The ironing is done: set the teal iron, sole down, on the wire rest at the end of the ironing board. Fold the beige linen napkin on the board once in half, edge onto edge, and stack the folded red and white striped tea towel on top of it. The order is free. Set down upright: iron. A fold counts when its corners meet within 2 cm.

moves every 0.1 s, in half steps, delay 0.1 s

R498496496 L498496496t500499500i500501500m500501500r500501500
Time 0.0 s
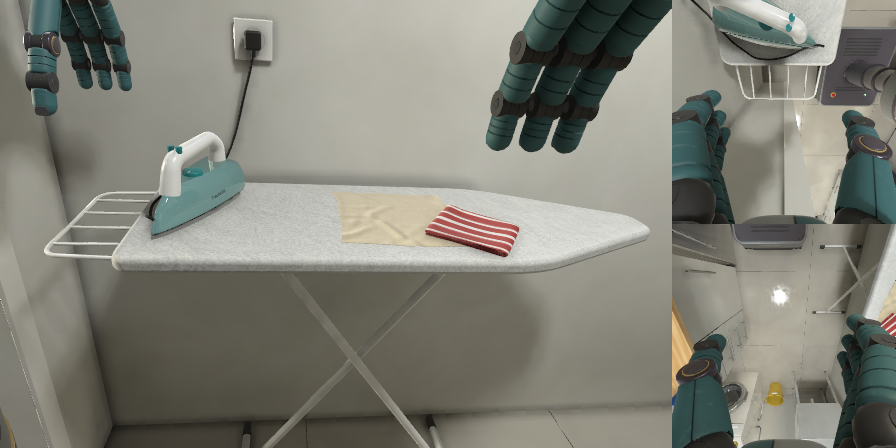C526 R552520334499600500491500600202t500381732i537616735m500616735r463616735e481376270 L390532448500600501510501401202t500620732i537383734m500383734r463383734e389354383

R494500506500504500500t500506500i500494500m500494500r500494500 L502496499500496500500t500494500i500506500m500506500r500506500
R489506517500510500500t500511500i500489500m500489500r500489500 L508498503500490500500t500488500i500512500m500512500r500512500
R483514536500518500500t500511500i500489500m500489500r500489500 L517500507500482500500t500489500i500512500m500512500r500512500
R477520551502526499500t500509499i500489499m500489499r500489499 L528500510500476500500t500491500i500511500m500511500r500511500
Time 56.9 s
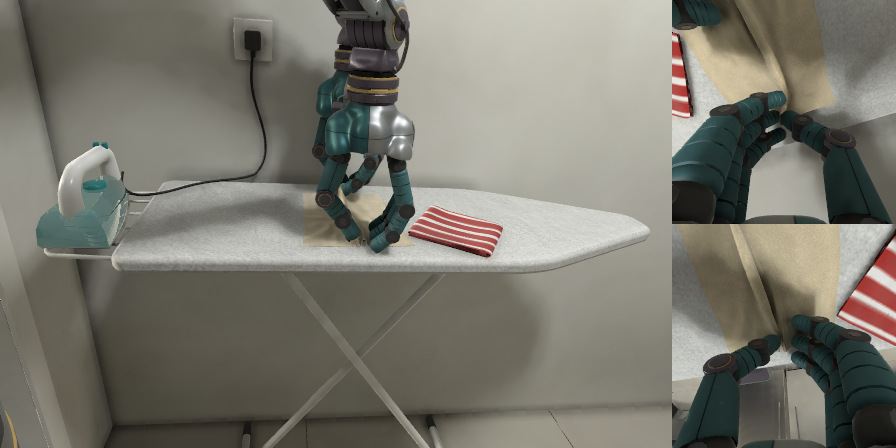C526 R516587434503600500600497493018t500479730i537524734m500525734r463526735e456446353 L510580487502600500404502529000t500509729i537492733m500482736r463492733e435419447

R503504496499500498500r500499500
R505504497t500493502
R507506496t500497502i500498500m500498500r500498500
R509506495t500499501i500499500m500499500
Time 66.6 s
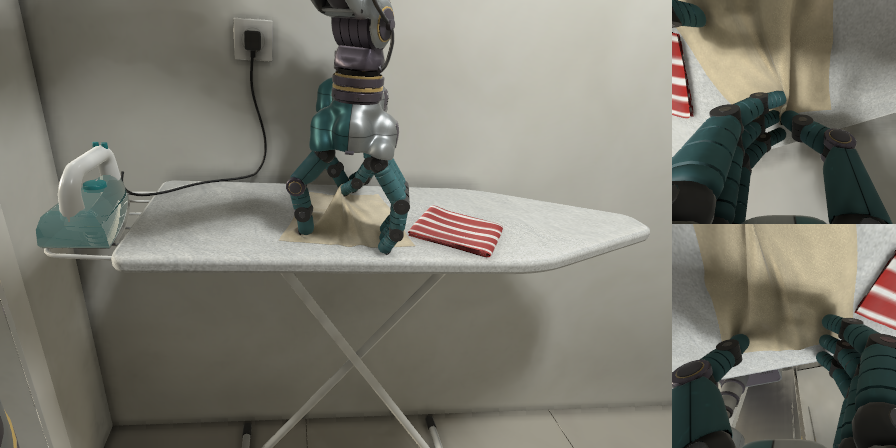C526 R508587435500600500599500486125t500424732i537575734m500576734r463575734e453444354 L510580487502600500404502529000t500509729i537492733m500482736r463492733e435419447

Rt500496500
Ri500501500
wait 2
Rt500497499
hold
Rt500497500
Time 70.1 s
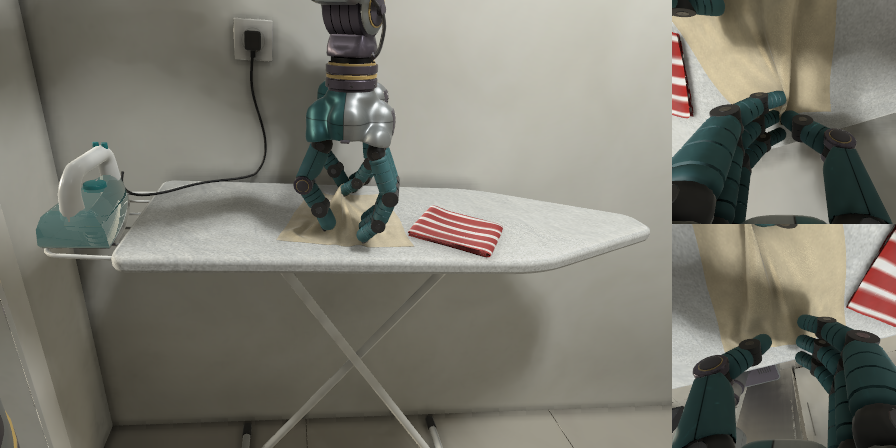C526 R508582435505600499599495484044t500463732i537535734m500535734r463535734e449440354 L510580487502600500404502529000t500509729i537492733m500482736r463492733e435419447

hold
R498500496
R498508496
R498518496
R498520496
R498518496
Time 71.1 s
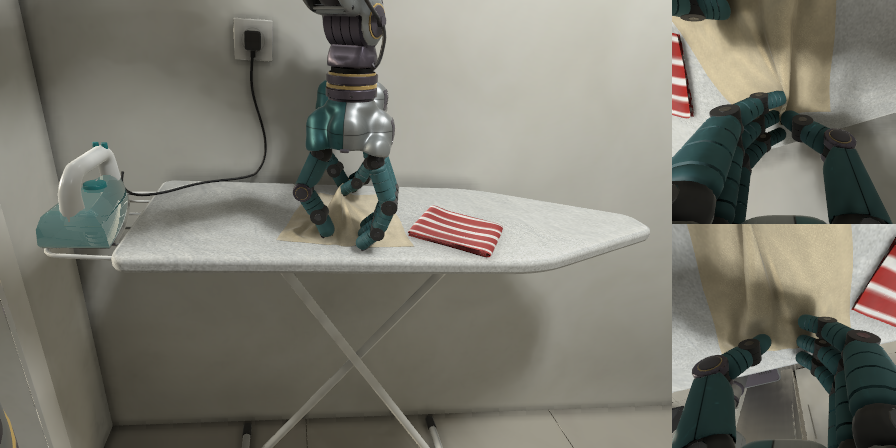C526 R508586435504600499599496484044t500463731i537535734m500534734r463534734e450443355 L510580487502600500404502529000t500509729i537492733m500482736r463492733e435419447

Rt500499500i500496500m500496500r500496500
Ri500496501m500496501r500496501
Rt500504499i500499500m500499500r500499500
Rt500514496i500495498m500495498r500495498
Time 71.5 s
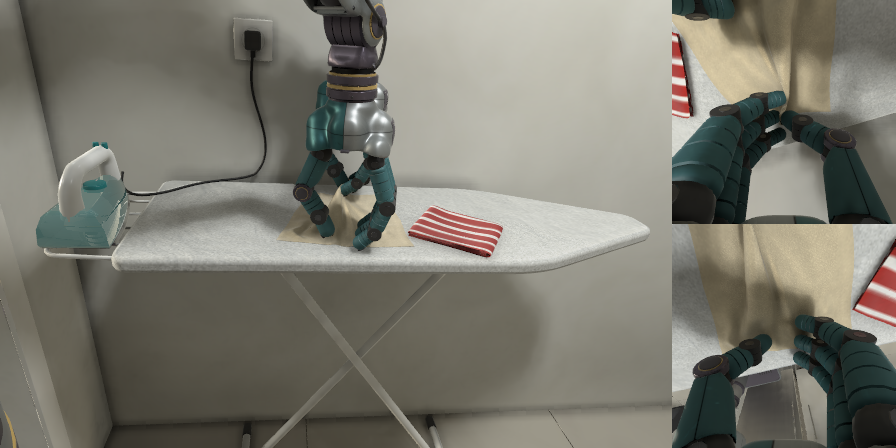C526 R508586435504600499599496484038t500464731i537530734m500529734r463529734e451443355 L510580487502600500404502529000t500509729i537492733m500482736r463492733e435419447

Rt500523493i500491496m500491496r500491496
R500504496t500521493i500491497m500491497r500491497
Rt500514495i500493498m500493498r500493498
Rt500508498i500494499m500494499r500494499
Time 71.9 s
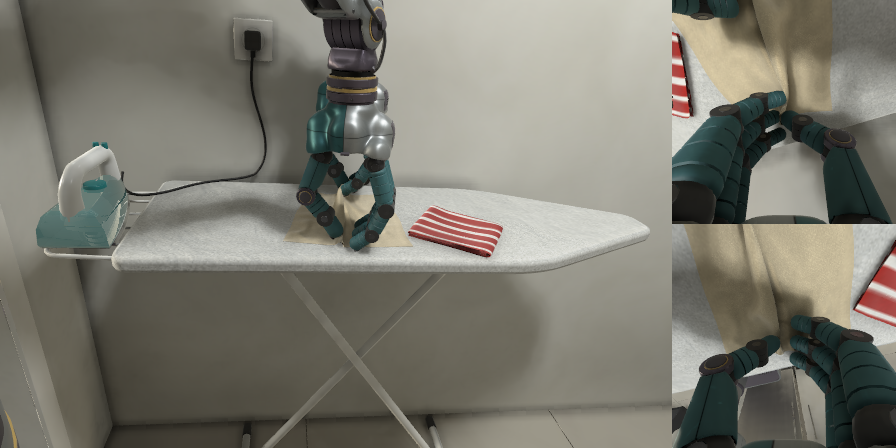C526 R508588435504600499599496484012t500482726i537522731m500521731r463521731e450444355 L511580487502600500404502529000t500509729i537492733m500482736r463492733e435419447

Rt500505500i500495500m500495500r500495500
Rt500504500i500496500m500496500r500496500
Rt500504500i500496500m500496500r500496500
Rt500505500i500495500m500495500r500495500
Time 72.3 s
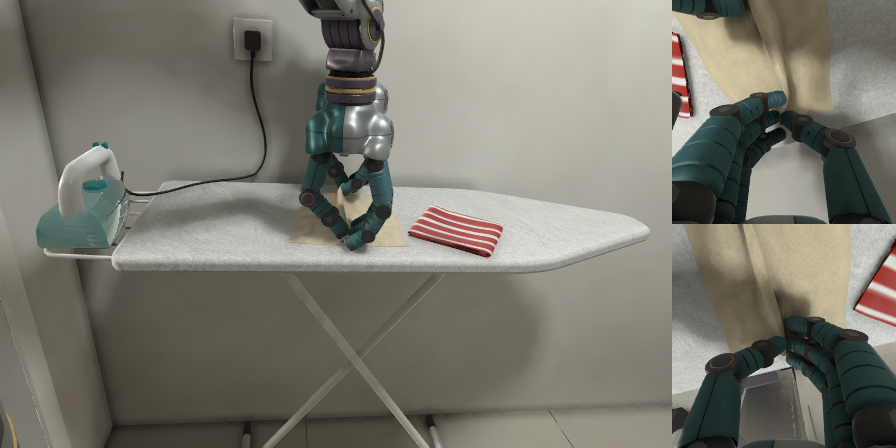C526 R508588435505600499599495484000t500490724i537516731m500516731r463515731e450443355 L510580487502600500404502529000t500509729i537492733m500482736r463492733e435419447

Rt500504500
Rt500502500
Rt500499502i500500501m500497500r500500501
Rt500495504i500502502m500498501r500502502
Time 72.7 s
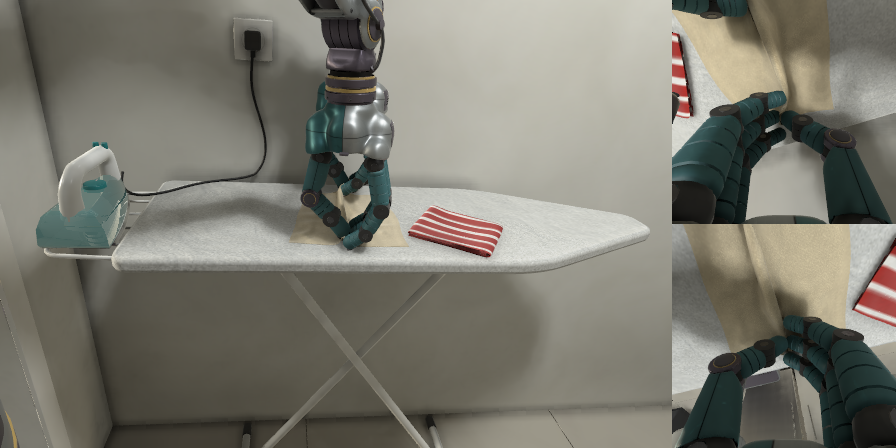C526 R508587435505600499599495484000t500492725i537511731m500515732r463511731e450443355 L510580487502600500404502529000t500509729i537492733m500482736r463492733e435419447

Rt500494504i500503502m500499501r500503502
Rt500487506i500508503m500506502r500509503
Rt500489504m500508502r500508502
Rt500488504m500509502
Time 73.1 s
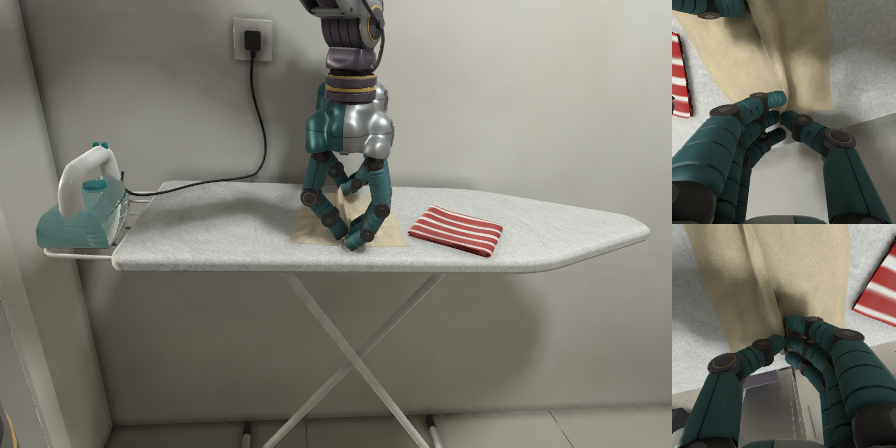C526 R509587435505600499599495484003t500486729i537517734m500516734r463517734e450443355 L510580487502600500404502529000t500509729i537492733m500482736r463492733e435419447

Rt500488503m500503500
R494498497t500486504i500503500m500502500r500503500
R494490497t500486504i500503500
R496482497500498500500t500485503i500504500m500503500r500504500
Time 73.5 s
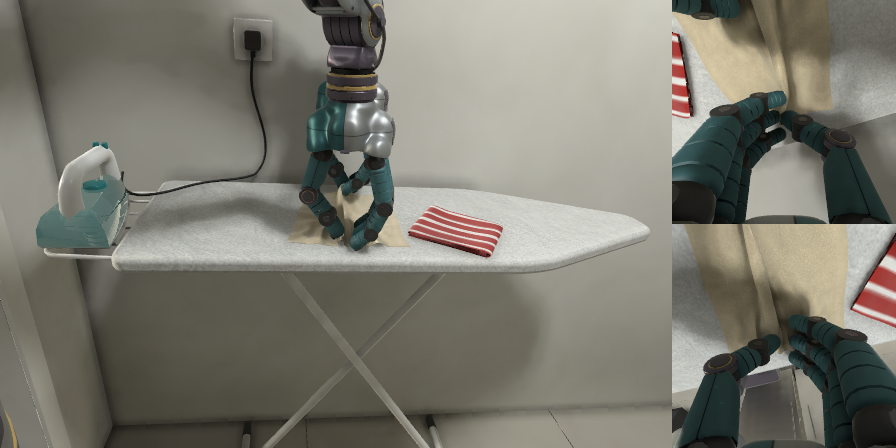C526 R509586435505600499599495484017t500477731i537521735m500522735r463521735e450443355 L510580487502600500404502529000t500509729i537492733m500482736r463492733e435419447

R501476497501494502500t500483501i500509500m500508500r500509500
R504476495499494503500t500498499i500504500m500504500r500504500
R503484494499496503500t500499499i500508500m500507500r500507500
Rt500497499i500510500m500510500r500510500
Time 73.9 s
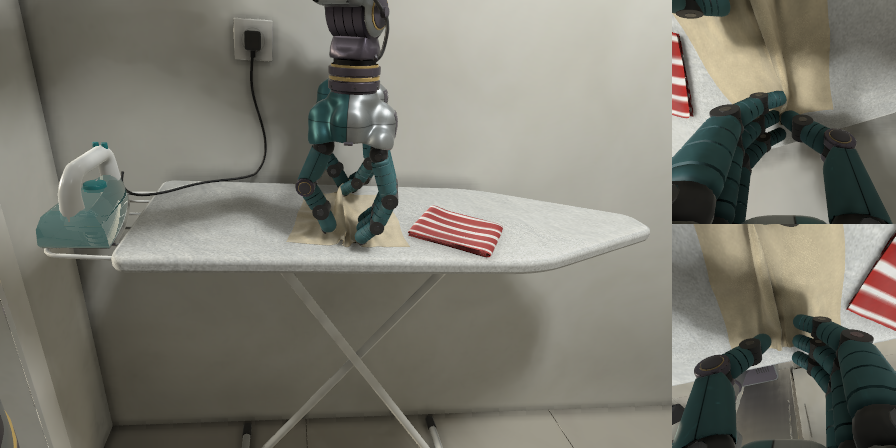C526 R509583435504600499599496487036t500464733i537528735m500528735r463528735e451440354 L510580487502600500404502529000t500509729i537492733m500482736r463492733e435419447

R496496497t500490499i500515500m500515500r500515500
hold
hold
Rt500497500
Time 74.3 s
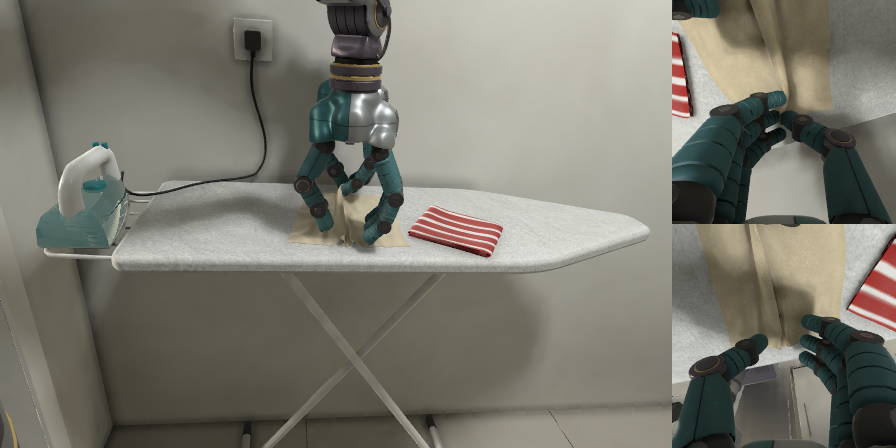C526 R509583435503600499599496488058t500456732i537542735m500542735r463542735e451440354 L510580487502600500404502529000t500509729i537492733m500482736r463492733e435419447

hold
R499500498
R499508498
R498518496
R496520497
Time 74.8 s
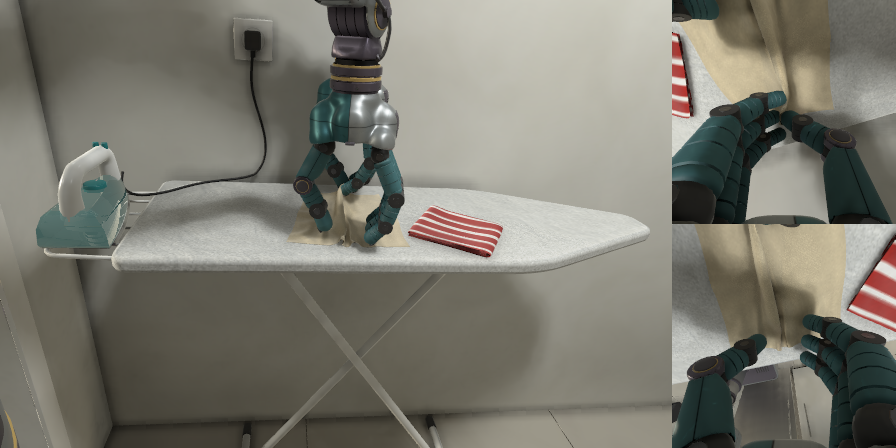C526 R509584435503600499599497488061t500455732i537543735m500543735r463543735e452441354 L510580487502600500404502529000t500509729i537492733m500482736r463492733e435419447

R496516497
hold
hold
Rt500498501
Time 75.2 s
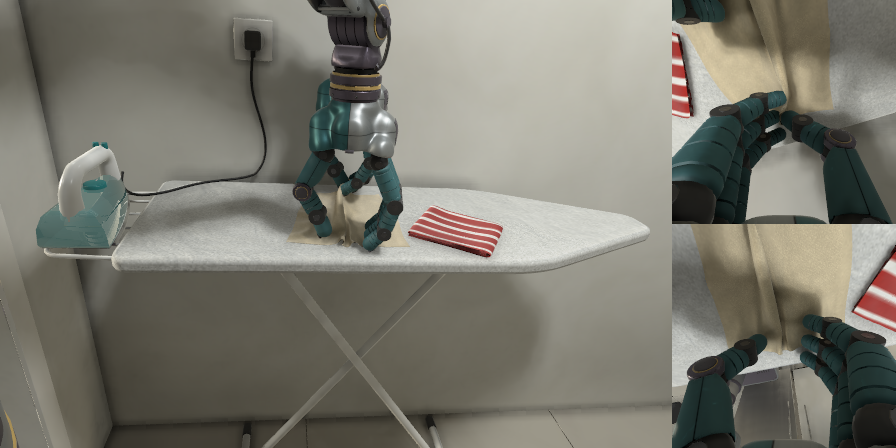C526 R509586435503600499599497488060t500455731i537543735m500543735r463543735e452444354 L510580487502600500404502529000t500509729i537492733m500482736r463492733e435419447

hold
hold
R501490497500506496500t500497501
R501478497499512494500t500501501i500497500m500496500r500497500
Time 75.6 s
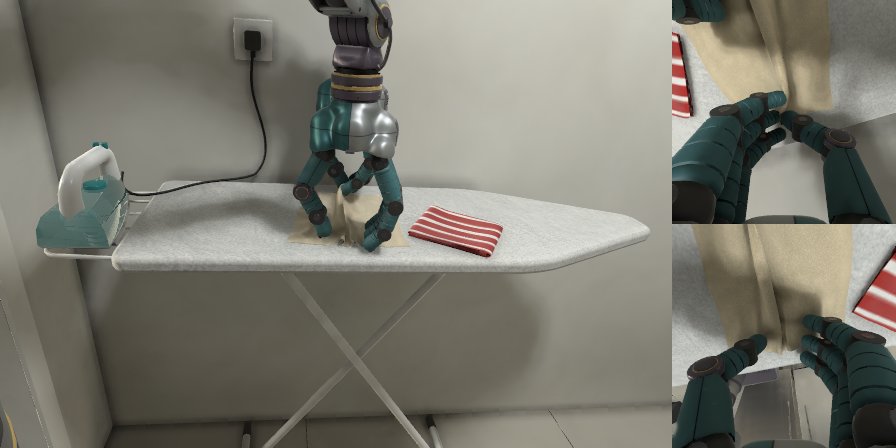C526 R509586435502600499599498488060t500455731i537543735m500543735r463543735e453444354 L510580487502600500404502529000t500509729i537492733m500482736r463492733e435419447

R494472501501516493500t500508500i500494500m500494500r500491500
R484474504500514496500t500506500r500495500
R485482501500508496500t500506500i500494500m500494500r500495500e479508511
Rt500505500i500494500m500495500r500496500e485516510
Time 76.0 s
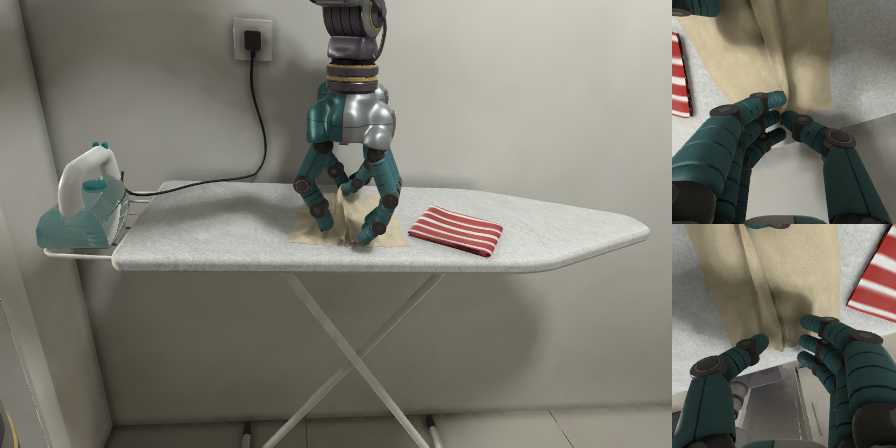C526 R508583435505600499598495479051t500459732i537538735m500538735r463537735e449440355 L510580487502600500404502529000t500509729i537492733m500482736r463492733e435419447

Rt500508498i500496499m500496499r500495499
R501496497500500500500t500502500i500498500m500498500r500498500
Rt500505500i500495500m500495500r500495500
hold
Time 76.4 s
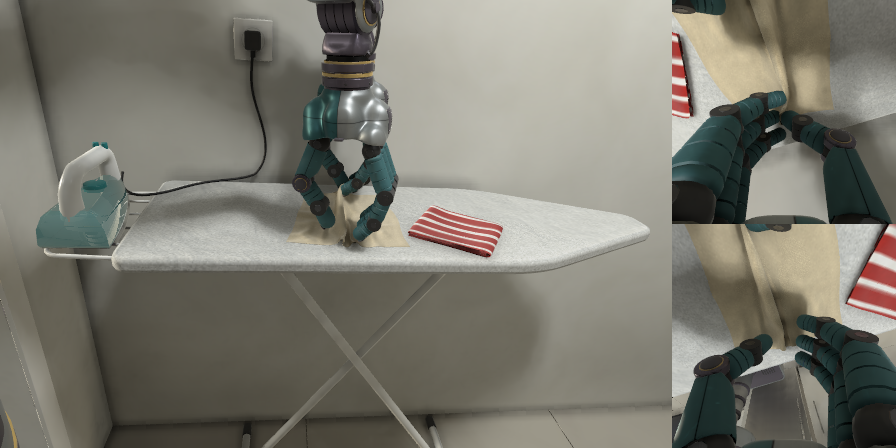C526 R508582436506600499597494477040t500465731i537533734m500533734r463533734e446440356 L510580487502600500404502529000t500509729i537492733m500482736r463492733e435419447

Rt500504500i500495500m500495500r500495500
Rt500503499i500498499m500498499r500498499
Rt500511496i500494498m500494498r500495498
Rt500501500i500499500m500499500r500499500
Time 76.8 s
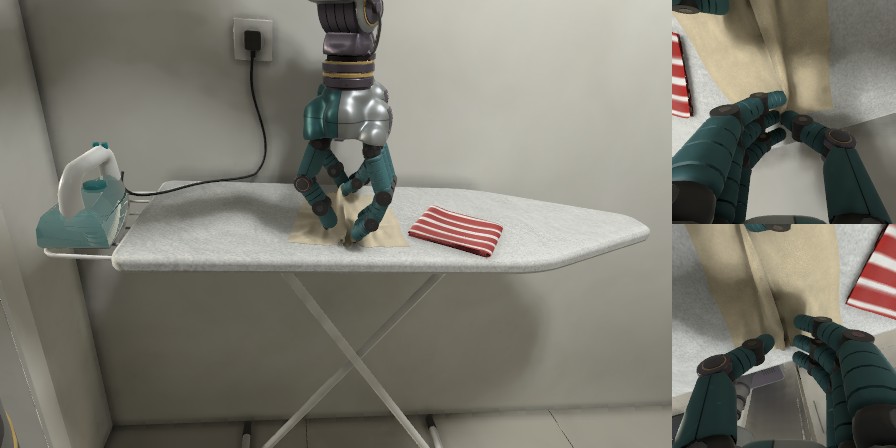C526 R508582436506600499597494477032t500469732i537528734m500528734r463528734e447440356 L510580487502600500404502529000t500509729i537492733m500482736r463492733e435419447

Rt500506498i500497499m500496499r500497499
Rt500510497i500494499m500494499r500494499
Rt500498501i500501501m500501501r500501501
R498498496t500494503
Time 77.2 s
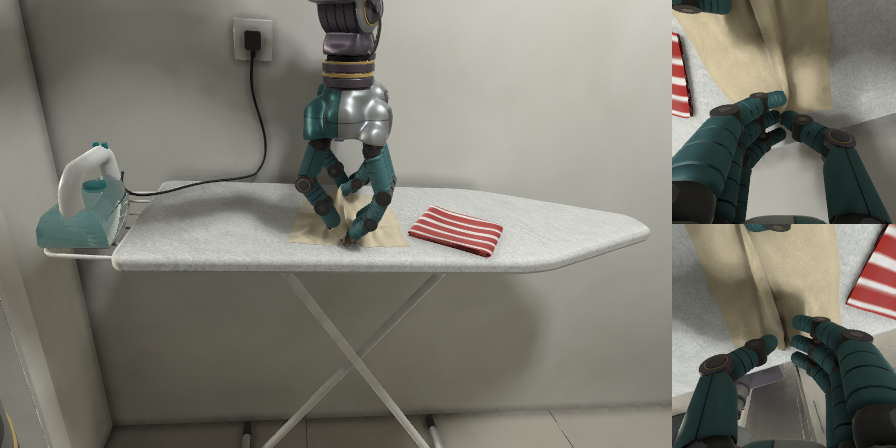C526 R508582436506600499597494477019t500476729i537524733m500524733r463524733e447440356 L510580487502600500404502529000t500509729i537492733m500482736r463492733e435419447

R496504497
R495510496
R495514496
R495514496
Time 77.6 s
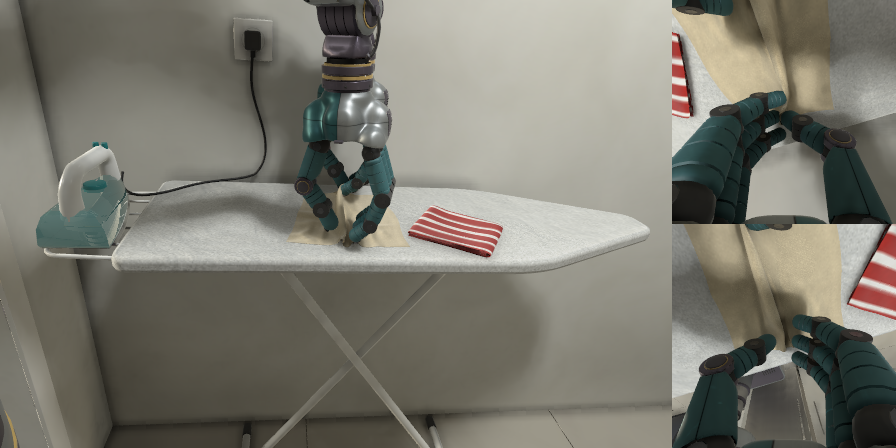C526 R507583436506600498597494477027t500471732i537526734m500526735r463527734e447441356 L510580487502600500404502529000t500509729i537492733m500482736r463492733e435419447

R496514497
R496512497
hold
R498508496
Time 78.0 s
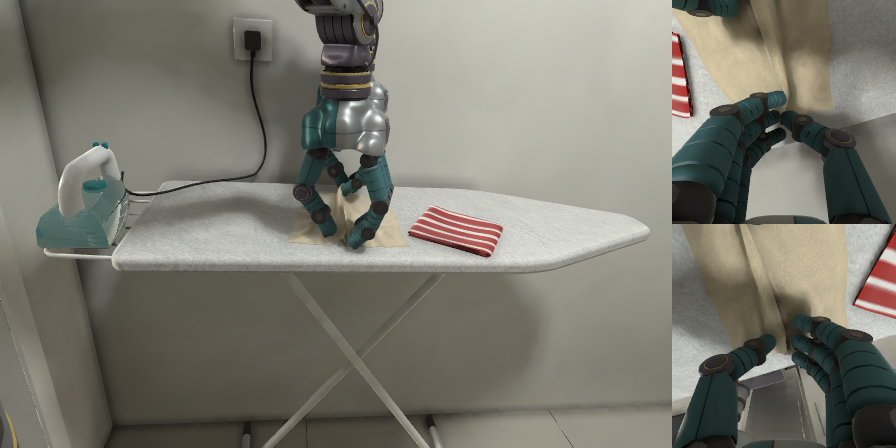C526 R507586436506600498597494478027t500472731i537526735m500526735r463527734e447443356 L510580487502600500404502529000t500509729i537492733m500482736r463492733e435419447

Rt500498501
Rt500497501
hold
hold
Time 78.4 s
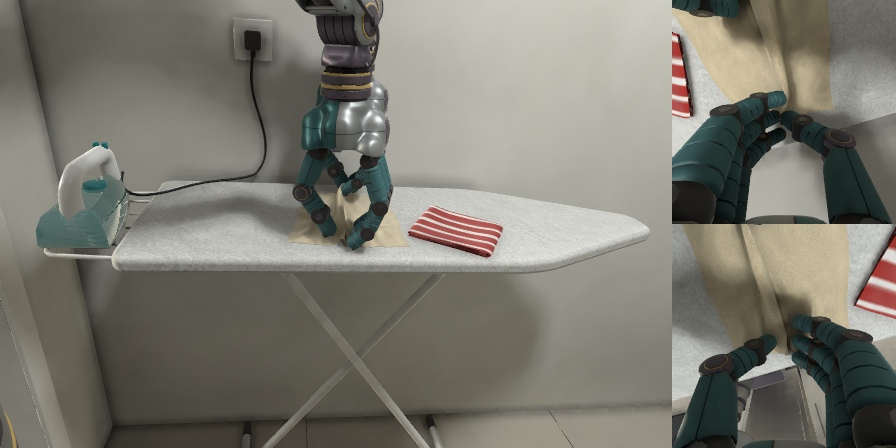C526 R507586436505600499597495478026t500472731i537526735m500526735r463527734e447443356 L510580487502600500404502529000t500509729i537492733m500482736r463492733e435419447

Rt500496502
Rt500499502i500497500m500497500r500498500
Rt500502501i500495500m500495500r500495500
Rt500503501m500495500
Rt500503501i500495500m500495500r500495500
Rt500498501i500495500m500495500r500495500
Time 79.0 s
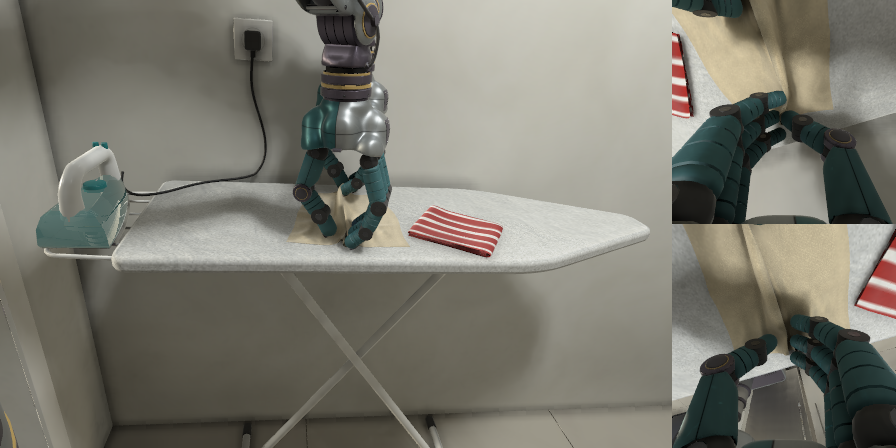C526 R506586436505600499597495478021t500474731i537522735m500522735r463523734e448443356 L510580487502600500404502529000t500509729i537492733m500482736r463492733e435419447

R503508496i500495500m500495500r500495500
Ri500495500m500495500r500495500
Ri500495500m500495500r500495500
Ri500495500m500494500r500495500
